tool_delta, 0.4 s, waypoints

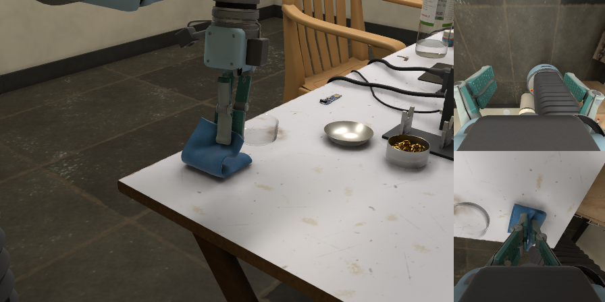R 1 336 724, -7 98 -18, -40 -19 -90, 5. L -354 145 1204, 0 100 0, 74 0 -67, 120. Camera 395, 0 45 89, 100 0 0

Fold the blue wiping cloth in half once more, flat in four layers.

R498490512510499502495 L500500500
